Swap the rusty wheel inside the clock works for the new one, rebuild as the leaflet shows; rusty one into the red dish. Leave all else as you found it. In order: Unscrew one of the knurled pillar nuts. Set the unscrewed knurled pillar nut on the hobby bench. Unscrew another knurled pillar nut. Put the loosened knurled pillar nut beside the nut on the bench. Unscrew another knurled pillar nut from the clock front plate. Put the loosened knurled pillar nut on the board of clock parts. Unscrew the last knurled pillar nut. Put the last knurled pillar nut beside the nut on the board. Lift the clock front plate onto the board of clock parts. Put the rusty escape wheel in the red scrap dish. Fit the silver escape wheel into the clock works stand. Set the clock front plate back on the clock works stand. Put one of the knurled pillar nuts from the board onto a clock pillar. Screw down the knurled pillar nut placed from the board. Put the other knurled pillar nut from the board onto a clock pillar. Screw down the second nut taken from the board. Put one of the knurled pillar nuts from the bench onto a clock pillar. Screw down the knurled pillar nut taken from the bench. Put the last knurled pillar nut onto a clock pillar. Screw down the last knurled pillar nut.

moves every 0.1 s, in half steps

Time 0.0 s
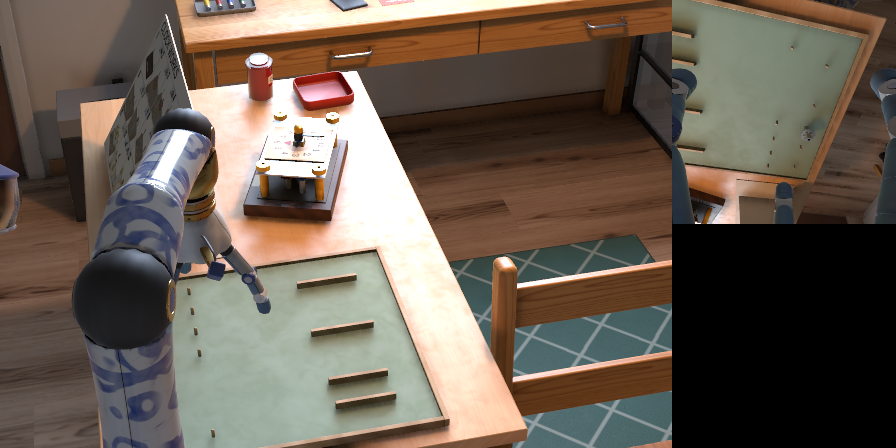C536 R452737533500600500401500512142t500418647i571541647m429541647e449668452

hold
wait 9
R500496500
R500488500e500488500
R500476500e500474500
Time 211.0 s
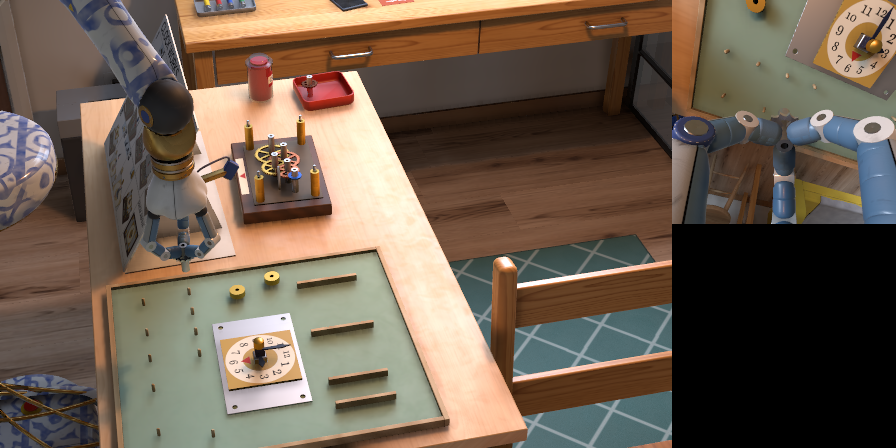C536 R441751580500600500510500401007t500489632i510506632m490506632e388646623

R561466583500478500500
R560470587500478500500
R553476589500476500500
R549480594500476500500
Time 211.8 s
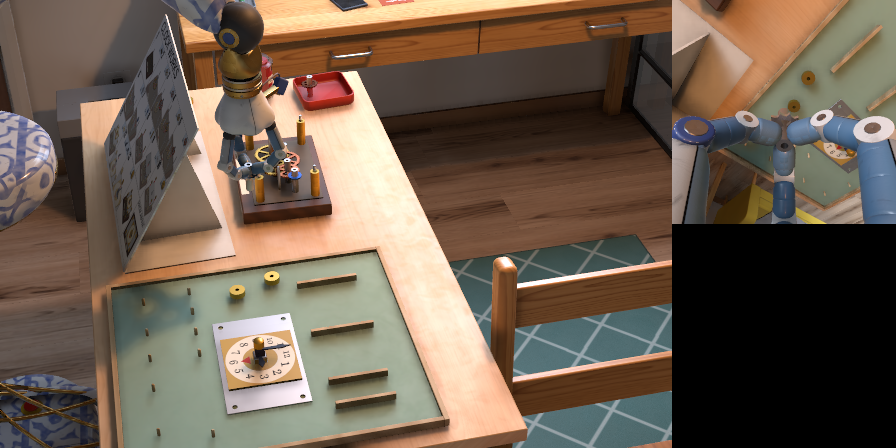C536 R462743620500600499544500410007t500489632i510506632m490506632e391647640

R530502604500476500500
R527508601501478498500
R523512603501478498500
R520518603500476500500
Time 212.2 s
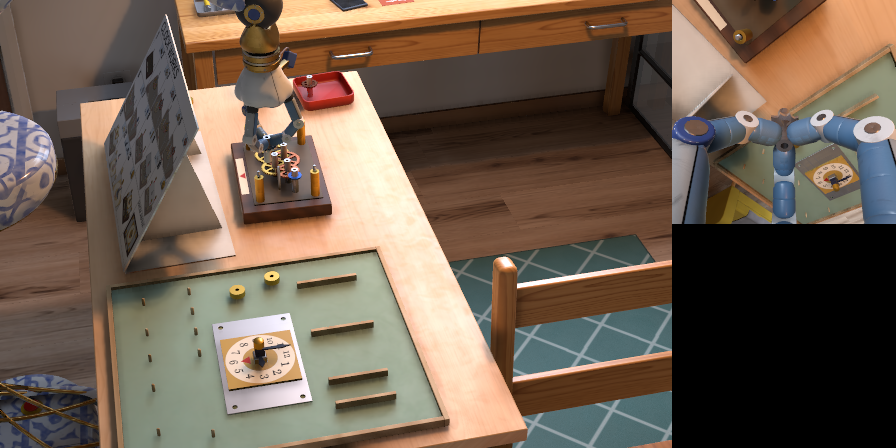C536 R468745643500600499559500419007t500489632i510506632m490506632e393649648

R516526602500476500500
R510534600501476498500
R505546590501476498500
R501554577501478498500
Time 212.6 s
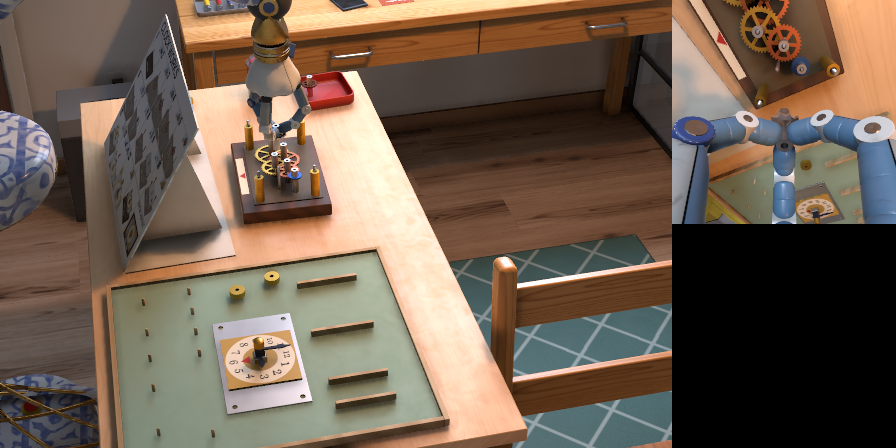C536 R469754664500600499573500431007t500489632i510506632m490506632e396655657

R500554550501478498500
R498546524500478500500
R498526506500486500500
R500508500
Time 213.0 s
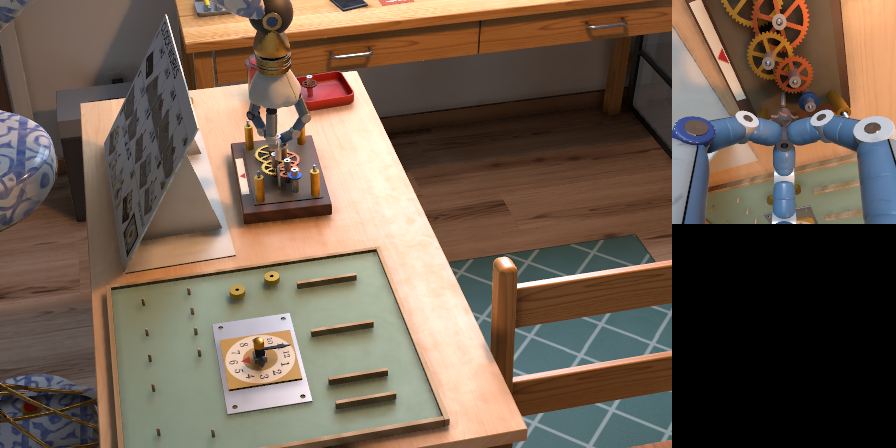C536 R469762669500600499581500441007t500489632i510506632m490506632e399659660

hold
hold
R500500500
R500504500
R500508500
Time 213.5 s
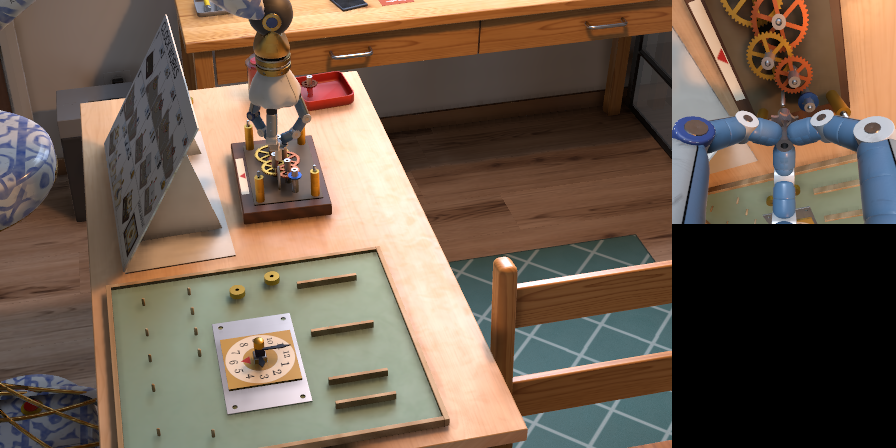C536 R469762669500600499581500441007t500489632i510506632m490506632e399659659

R500508500
R498508499
R498506499
R500506500
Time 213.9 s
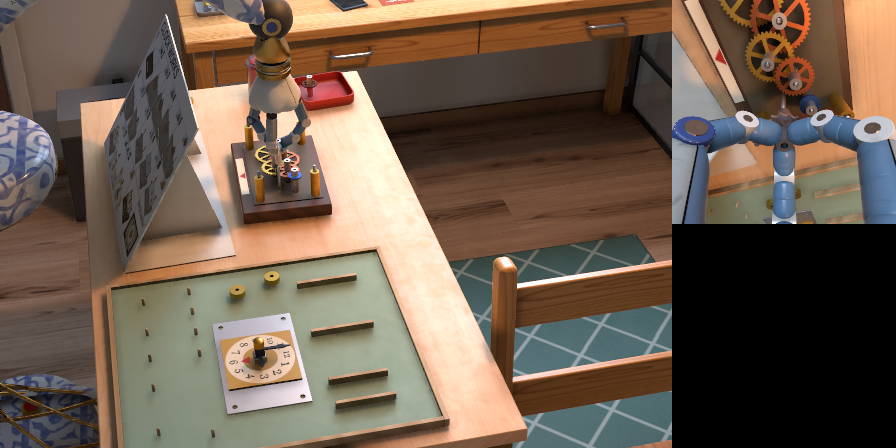C536 R469764668500600499580500441007t500489632i510506632m490506632e400660660

R500508500
R500510500t500505497i493494494m507494494
R500510500
R499510502
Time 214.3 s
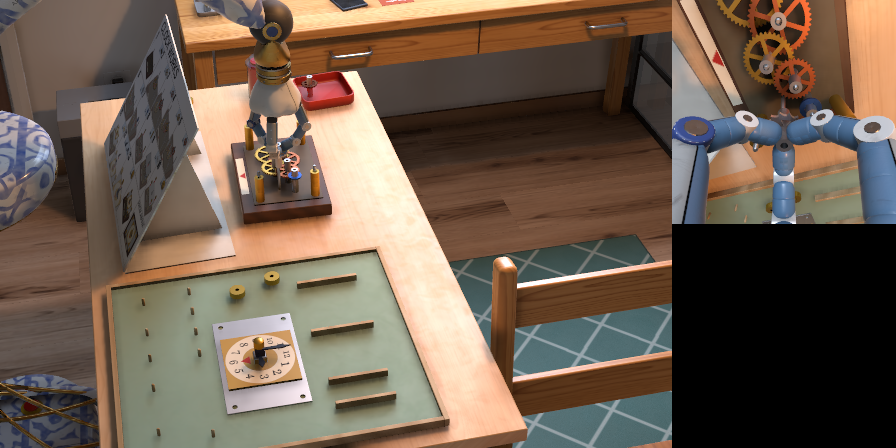C536 R469766669500600499580500441007t500489632i510505632m490505632e400661660

R499510502
R497510500
R498510499
R500512500
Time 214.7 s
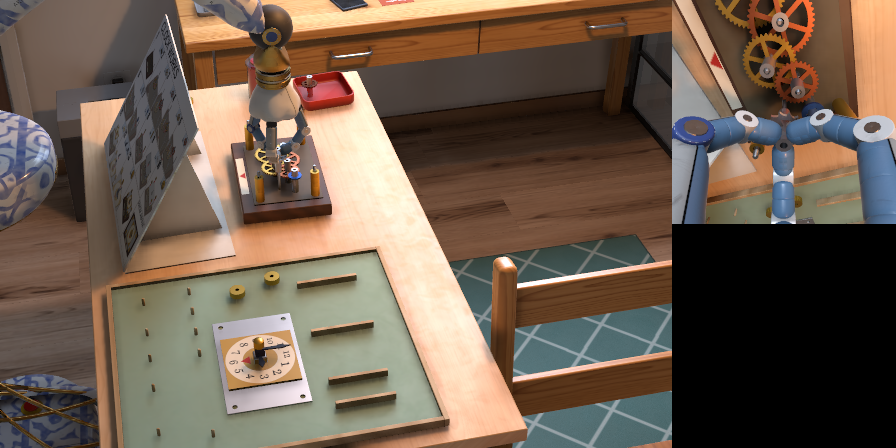C536 R469769669500600499580500441007t500489632i510505632m490505632e401662660

R499512502
R499510502
R500510500
R500510500502500501500
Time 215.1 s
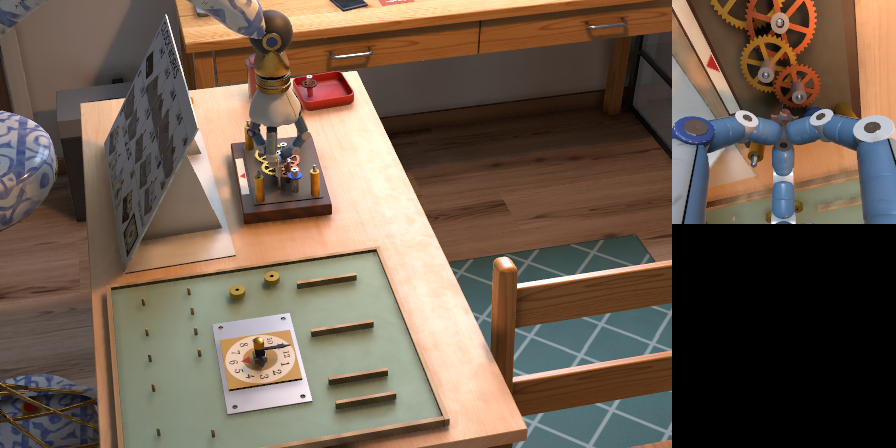C536 R469771669500600499580500441007t500489632i510505632m490505632e402663660

R500510500
R500508500
R500508500
R500510500
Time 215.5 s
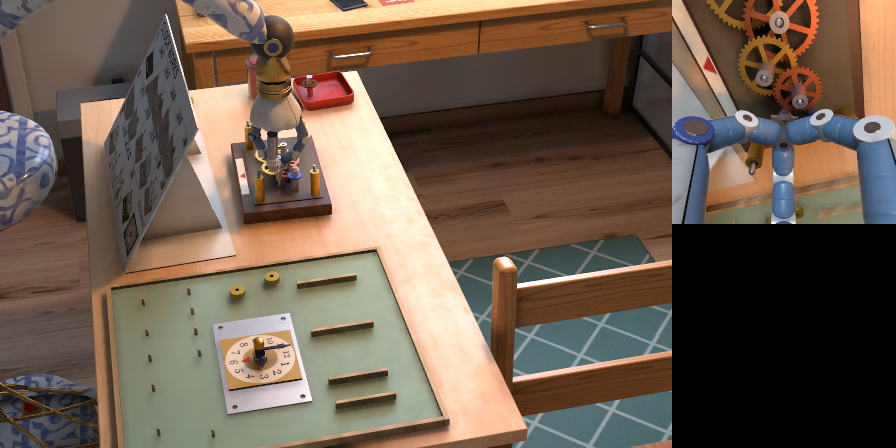C536 R469773669499600500580500441007t500489632i510505632m490505632e403665660

R500510500
R499508502
R499508502
R499510502
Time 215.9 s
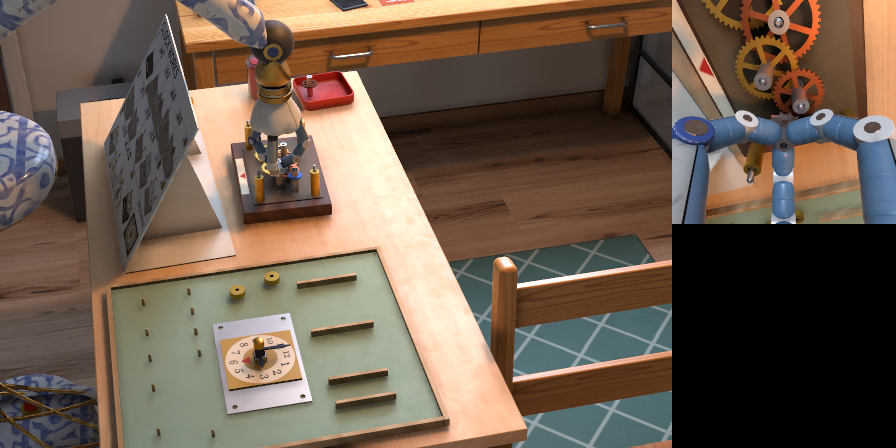C536 R469775669500600500580500441007t500489632i510505632m490505632e403666660

R500510500
R500510500
R499510502
R499508502
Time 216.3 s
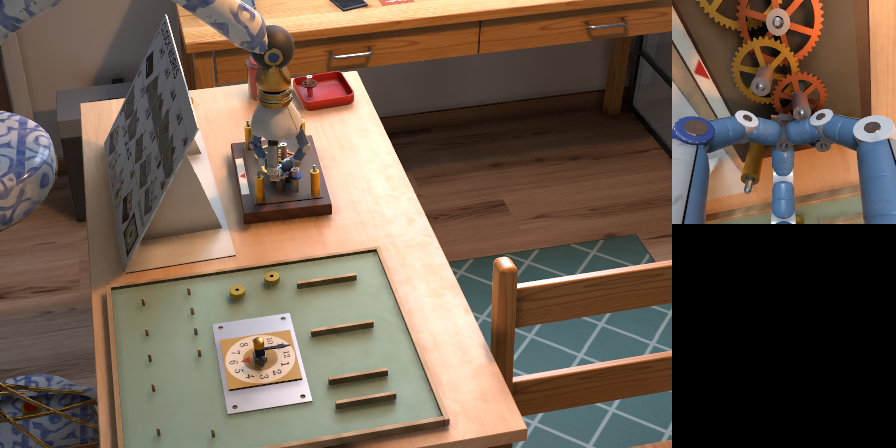C536 R469778669500600500580500441007t500489632i510505631m490505632e404667660

R499506502
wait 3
Rt500503498i496498497m504498497
Rt500499500i499500500m501500500
Ri501500500m499500500
Rt500498500i502500500m499500500
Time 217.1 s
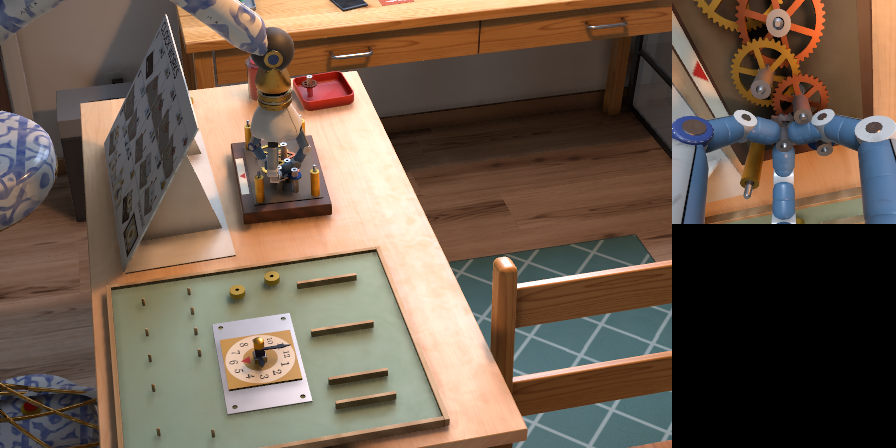C536 R469778669500600500580500441009t500488632i511506632m489506632e404667660

Rt500498500i502501500m498501500
Rt500497500i502501500m498501500
Rt500491500i507505500m492504500
Rt500486501i512507500m487508500
Rt500487501i512507500m489507500
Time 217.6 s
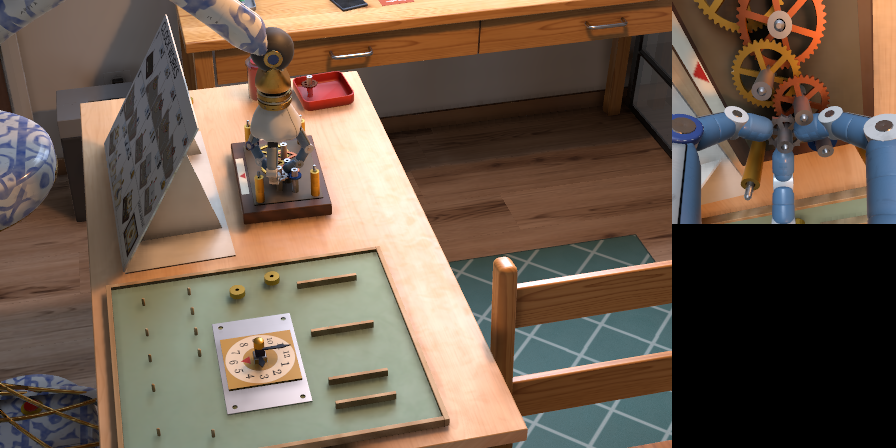C536 R469778669500600500581500441025t500479633i517510632m482510632e404667660

Ri508505501
Rt500497499
Rt500499499
hold
hold
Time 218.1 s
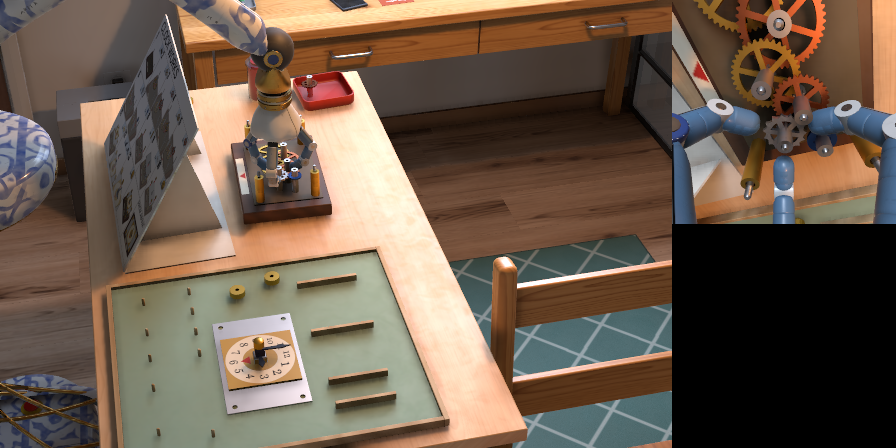C536 R469778669500600500580500441042t500471632i525514633m475514632e404667660

R500486500
R500464500
R500448482500492500500
R500444448500480500500
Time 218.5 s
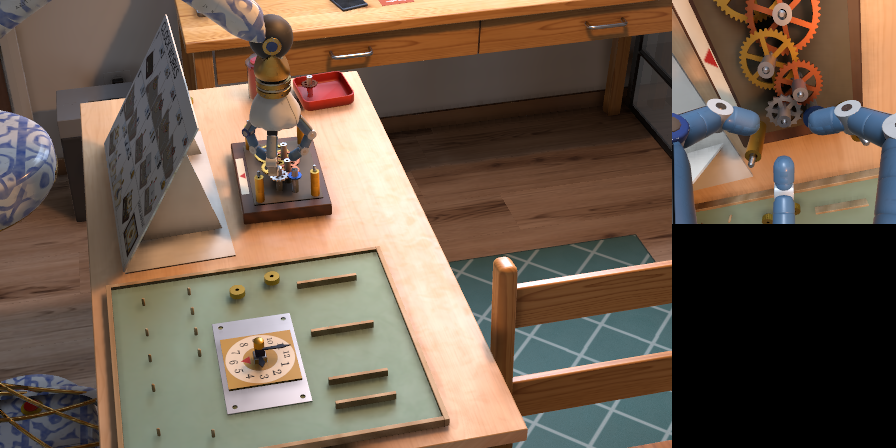C536 R469770666500600500583500444042t500471632i525514633m475514632e402664659

R499456415500470500500
R496476397500466500500
R495490391500464500500
R495496391500464500500
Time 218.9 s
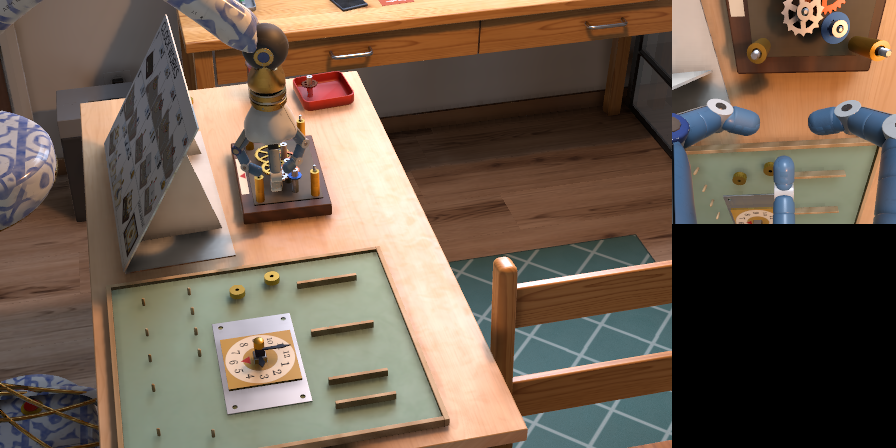C536 R468766644500600500595500467042t500471632i525514633m475515632e401658646

R495496388499462502500
R497498390499464502500
R498502391500464500500
R498504388500464500500
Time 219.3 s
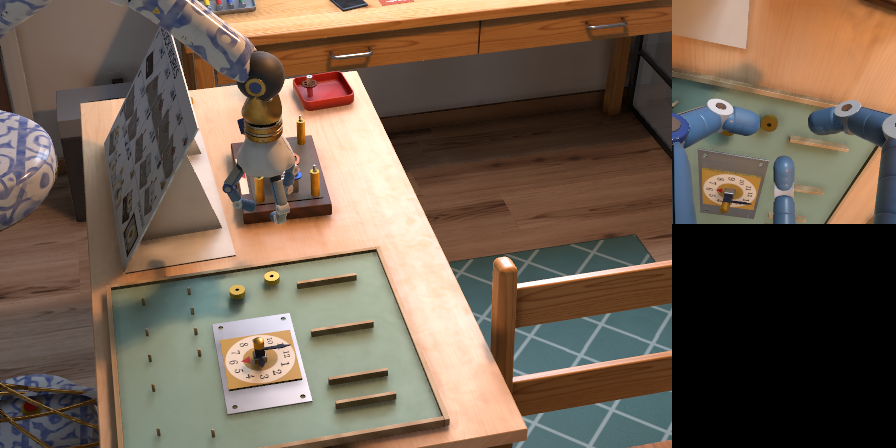C536 R468766620500600501600500495042t500471632i525514633m475515632e401658632

R498504388500464500500
R499506389500464500500
R498508391498464499500
R495512391498464499500
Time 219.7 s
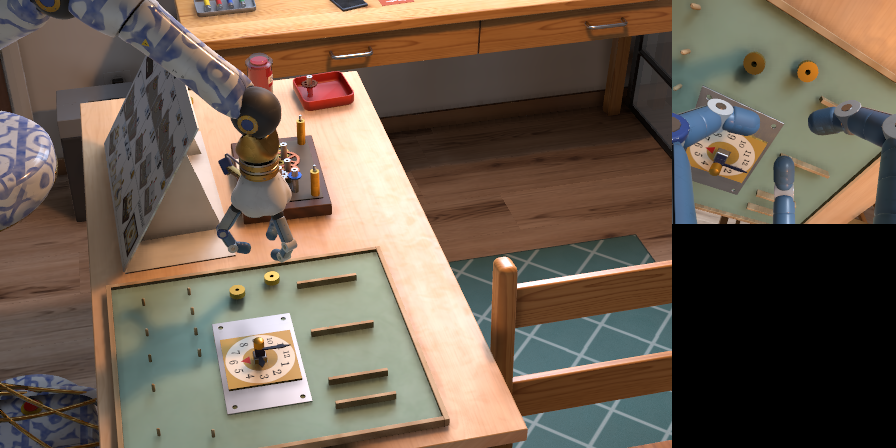C536 R468767596500600500598500522042t500471632i525514633m475515632e400663618

R497514392498464499500
R497516392500464500500
R497518398500464500500
R496518397498462499500
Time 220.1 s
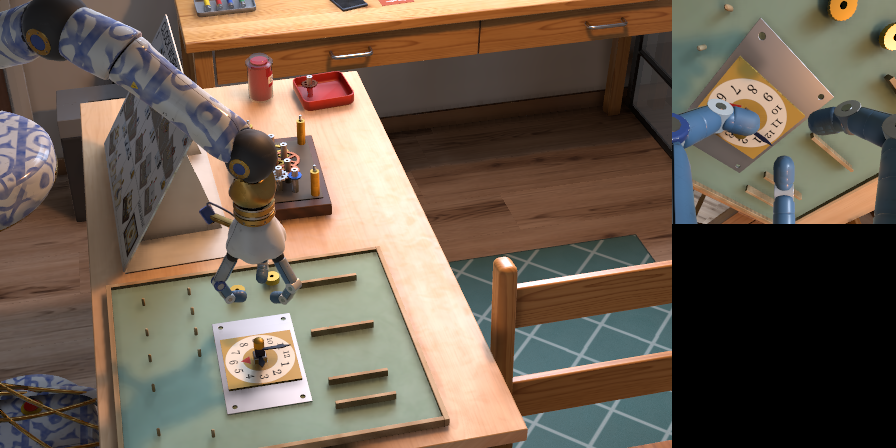C536 R467771573500600501588500548042t500471632i525514633m475515632e400672604

R497522414498464499500
R498528438498464499500
R500524463498472499500
R502510486498486499500
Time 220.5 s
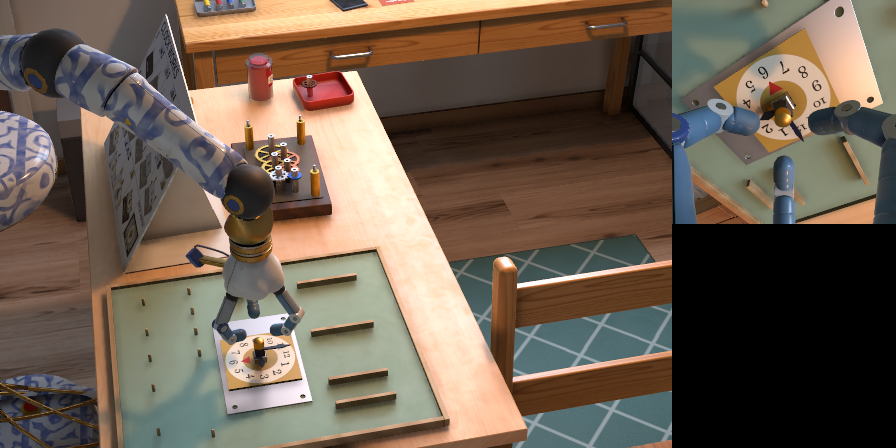C536 R467775561500600501575500566042t500471632i525514633m475515632e400682596

R501502498
hold
hold
R500516500
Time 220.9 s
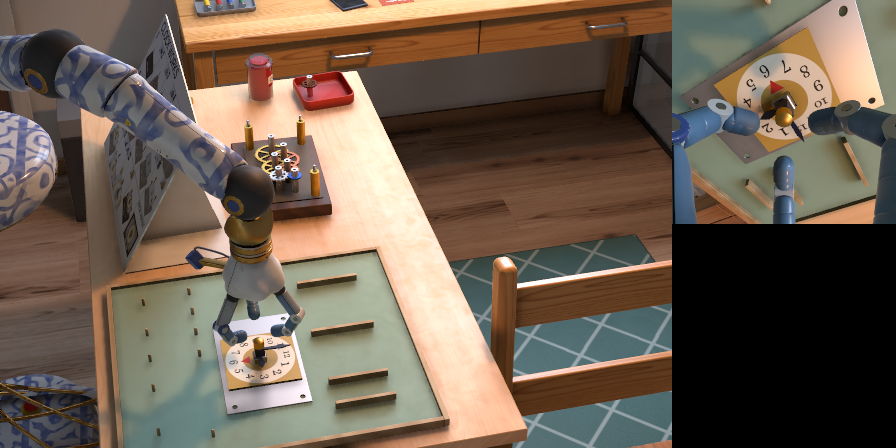C536 R467776561500600500574500567042t500471632i525514633m475515632e400682596

R500532497500502500500
R500546497
R498552499
R498544499
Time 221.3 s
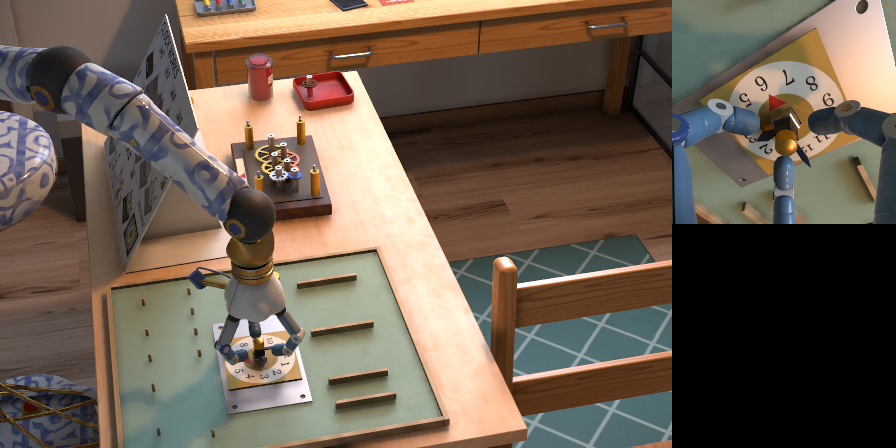C536 R467786561500600501575500567042t500471632i525514633m475515632e401688595

R498528499
R500518500
R501514498
R501508498
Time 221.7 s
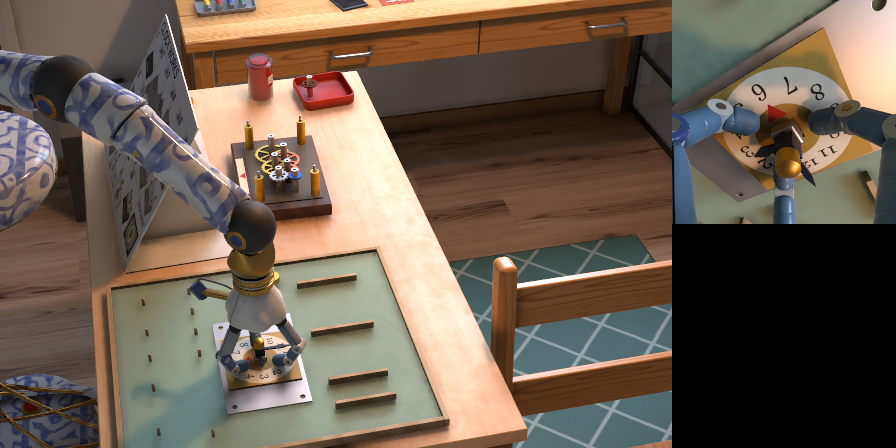C536 R467790560500600500575500567042t500471632i525515633m475515632e402692594

hold
hold
R500504500t500506500i496498500m504498500
hold
R500504500i496498500
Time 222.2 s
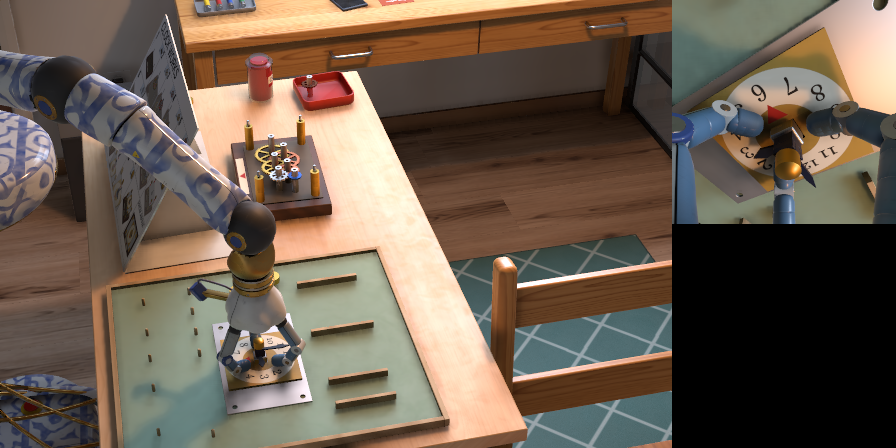C536 R467790560500600500575500567036t500475632i523513632m477513632e402692594

Rt500503500i496498500m504498500
Ri496498501m504498501
Rt500502501
Rt500502501i496498501m503498501
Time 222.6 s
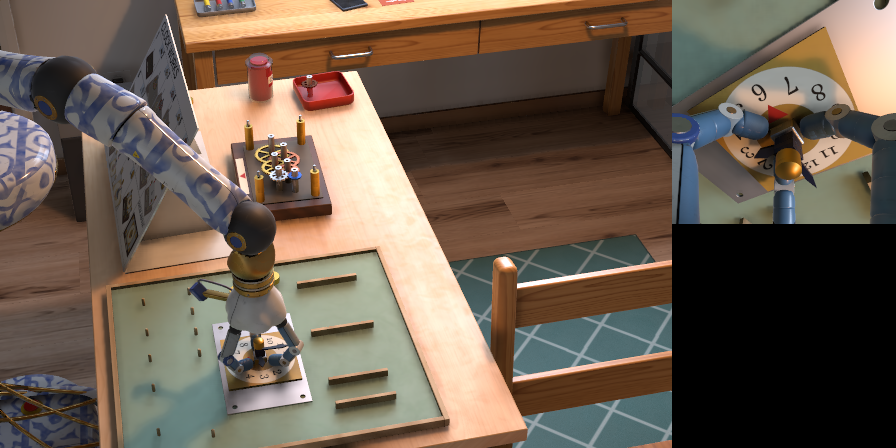C536 R467790560500600500575500567028t500478632i519511632m481511632e402692594

Rt500503500i496498500m504498500
Rt500503500i496497500m504497500
Rt500504500i500499500m499500500
Rt500504500i501500500m498501500
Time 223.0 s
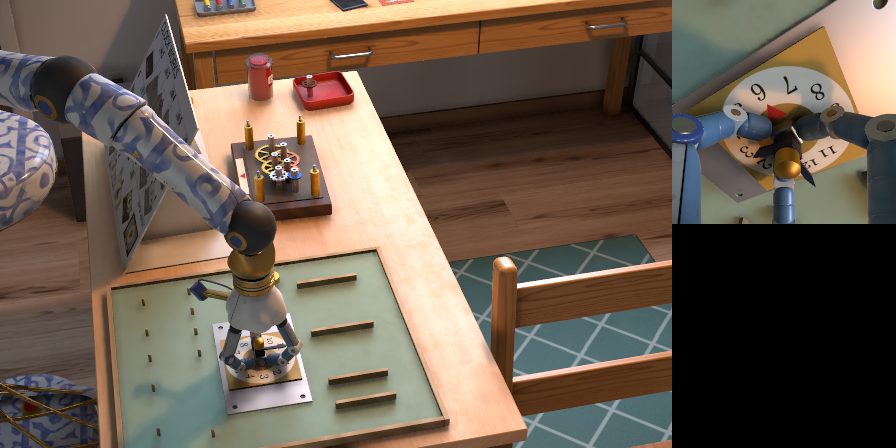C536 R467790560500600500575500567022t500481633i516509633m483510633e402692594

Rt500502498i495497497m505497497
Rt500505496i489494493m512493493
Rt500508494i485491490m516491490
Rm514492491
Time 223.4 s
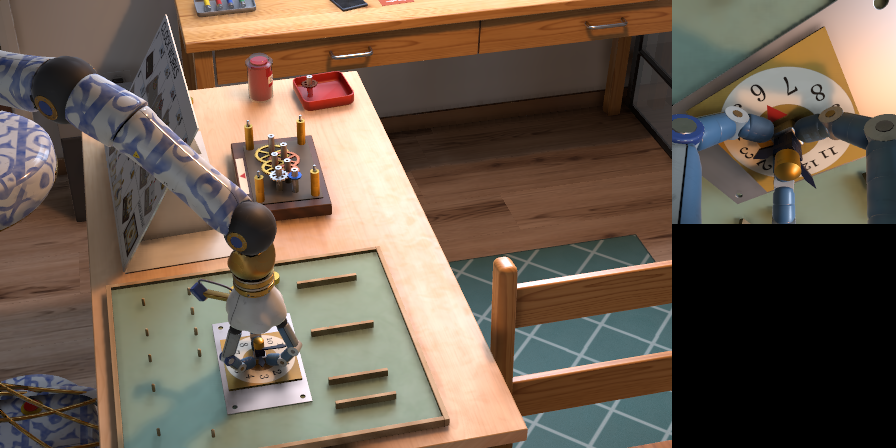C536 R467791560500600500575500567020t500482631i515509631m484509631e402692594

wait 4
R500498500
R500494500
R500492500
R500488500
R500486500
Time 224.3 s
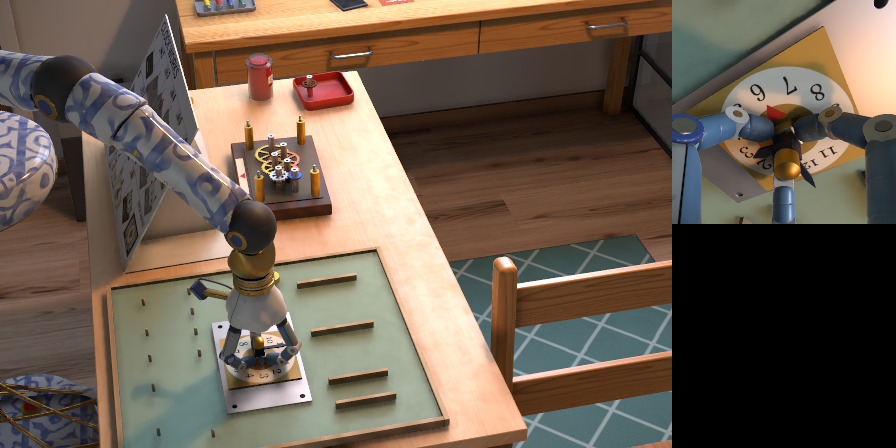C536 R467790560500600500575500567020t500482632i515508632m484509632e402692595

R498488499
R499488502
R499484502
R500482500
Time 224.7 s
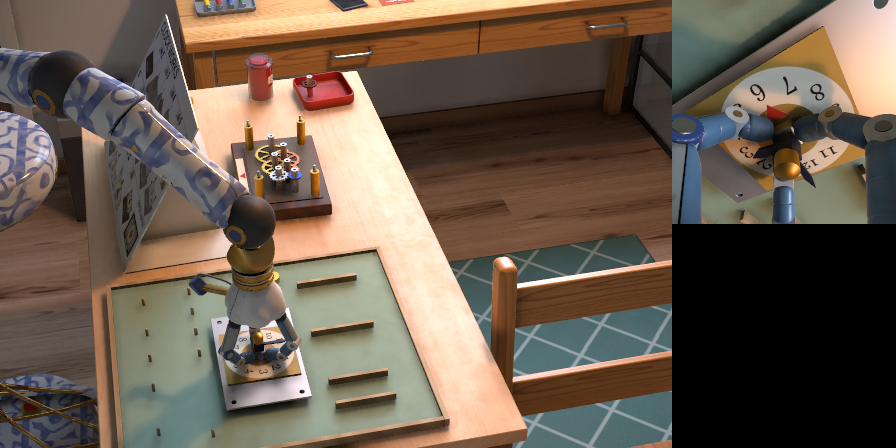C536 R467787560500600500575500567020t500482632i515508632m484509632e402690595

R500484500
R500488500
hold
hold
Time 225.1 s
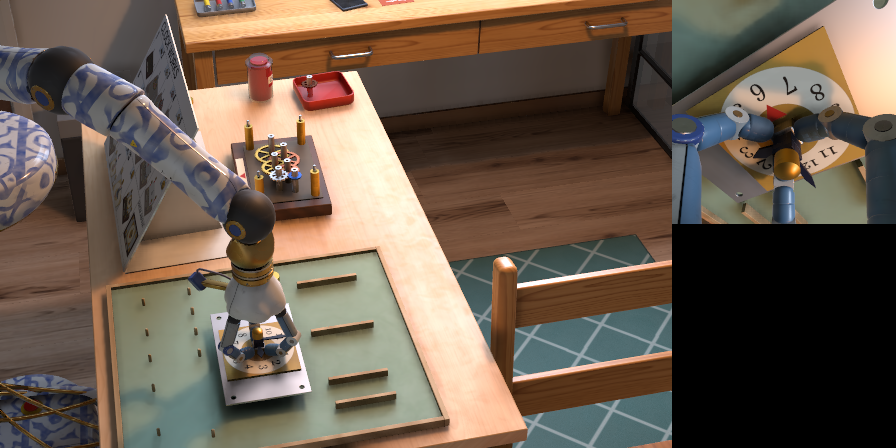C536 R467786560500600500575500567020t500482632i515508632m484509632e401688595

hold
R502486504
R505474512i486494491m514493491
R514466533
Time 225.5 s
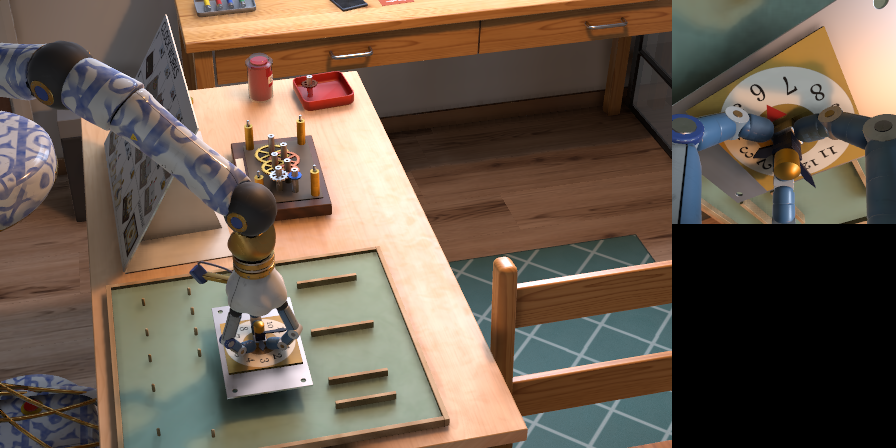C536 R467783561500600500575500567020t500482632i515508632m484509632e401687595

R522464555
R529462574500502500500
R531464587
R529468593
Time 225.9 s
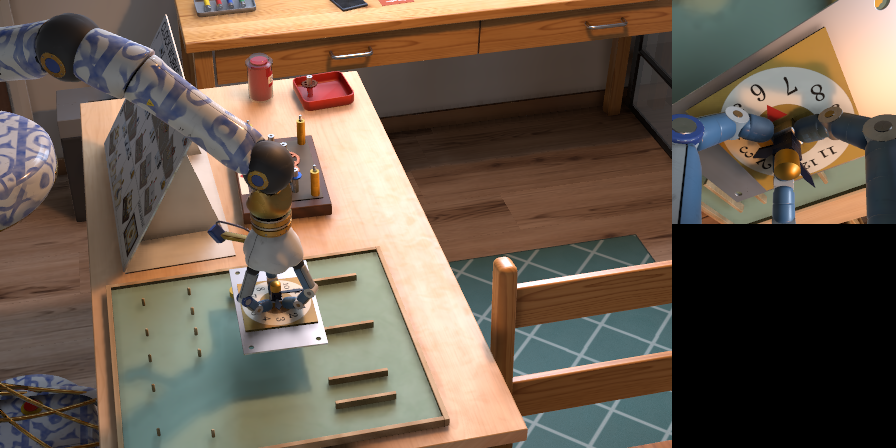C536 R474775579500600500575500566020t500482632i515509632m484509632e404680603

R524472596500500500500
R519472595
R518472596
R518472599500500500500
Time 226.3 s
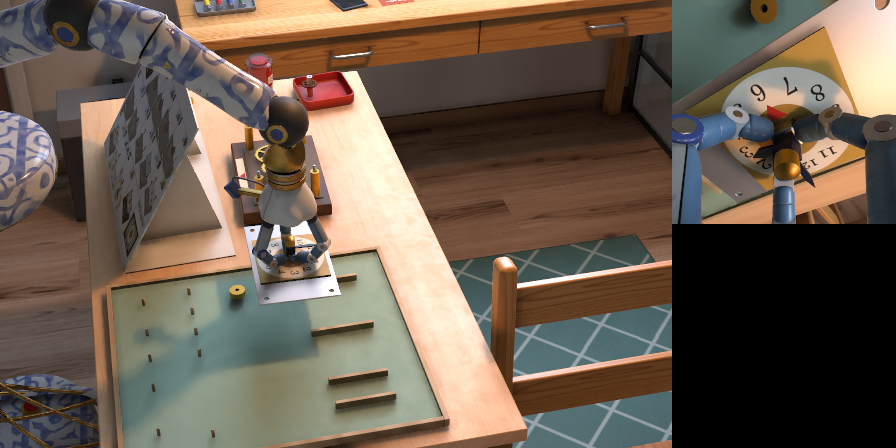C536 R478770600500600500575500566019t500482632i515509632m484509632e406674614

R515474599
R511476601
R510480600500502500500
R506482602
